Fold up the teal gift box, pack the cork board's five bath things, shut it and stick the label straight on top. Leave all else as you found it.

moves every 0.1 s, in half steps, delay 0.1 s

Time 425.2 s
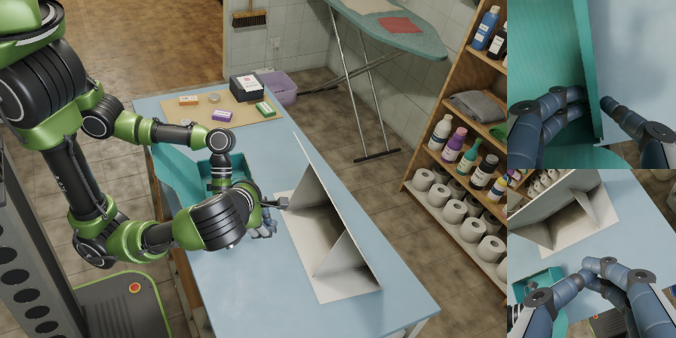C543 R517669388546585526499531405000t500498644i512498643m488498643e429681387 L486739457502600501499501400016t500518646i512485647m488486647e402677487

R512444345469534471500 L355502563518588485500i500506500m500505500
R513448347469532471500 L352502573522594480500i500501499m500505500
R512448345468530474500 L354502583532598477500i500501499m500505500
R513450342469530476500 L359502594540602476500m500505500
R515448342469530476500 L373500603548604475500t500492497i500508498m500504498
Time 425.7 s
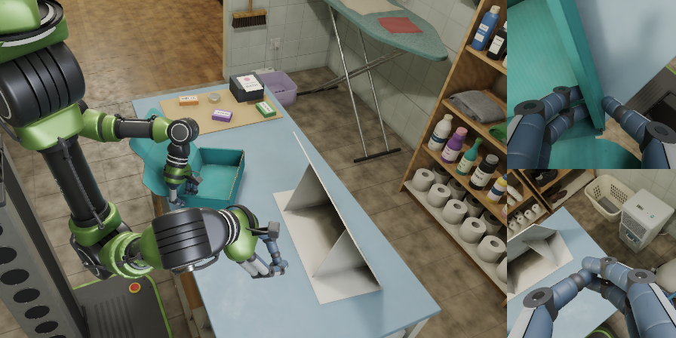C543 R520658355565576496480512403000t500498644i512498643m488498643e433680380 L458739471520598508441519422012t500519646i512487647m488493647e375682492

R514450349471530475500 L390500610554604479500t500480491i500517493m500512493
R509464391477522481500 L417500612555602487500t500470484i500526487m500519488
L441500613554602500500t500471484i500527486m500520488
R501492480 L471498612550600513500i500525487m500523487
L495498609544598524500t500475487m500524486
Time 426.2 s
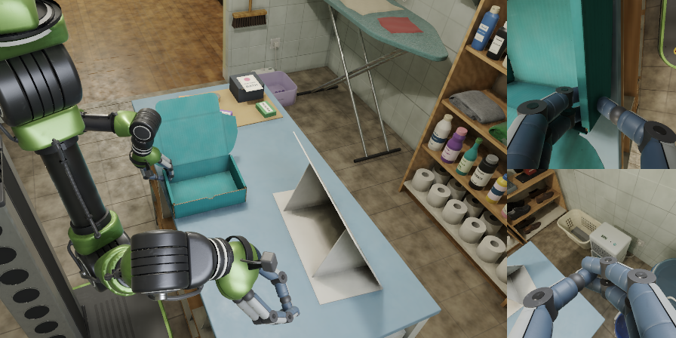C543 R521650331572565474466501406000t500498644i512498643m488498643e436678372 L440739494541589518410543492004t500513643i512491646m488494646e348679495

R501498502 L517498603537594533500
L532498597529592542500i500523488m500525485
L543498588521588548500
L550498579511586549500
L557496568504580548500
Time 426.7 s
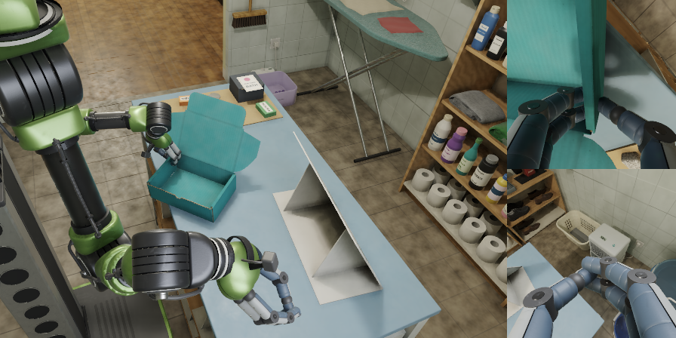C543 R522650331572564474466500406000t500498644i512498643m488498643e436678372 L444739514529595512420517558003t500514643i512492645m488495646e354681491

L558496559499574546500t500474486i500520490m500523486
L558496548494566539500
L549498537493556533500
L533498524495538521500
hold
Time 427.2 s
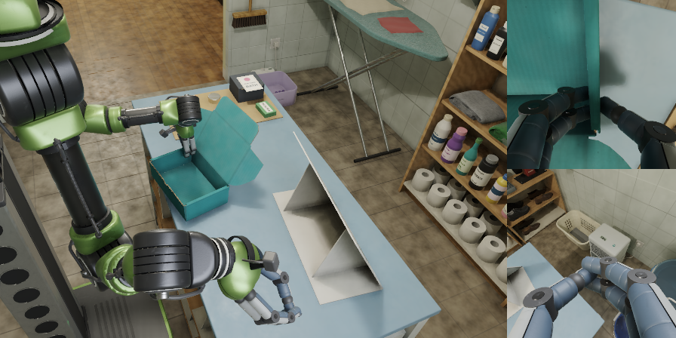C543 R522650331572564474466500406000t500498644i512498643m488498643e436678372 L455739524502600501455500589003t500515644i512493645m488496644e375682493

hold
L498498501500502500500
hold
hold
hold
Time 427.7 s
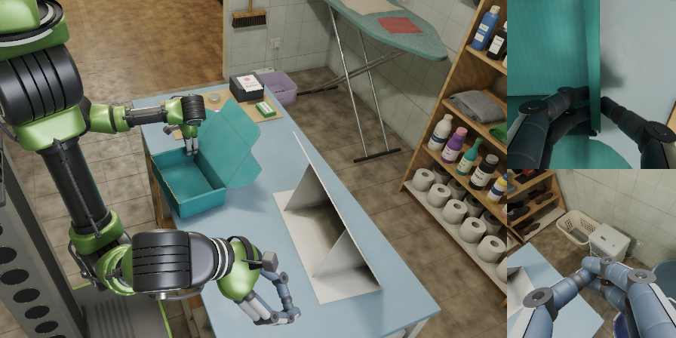C543 R522650331572564474466500406000t500498644i512498643m488498643e436678372 L457738524500600500460500592003t500515644i512493645m488496644e379682494

hold
hold
R496496501
L496498501
hold
R496496501
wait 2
L514502508501504497500
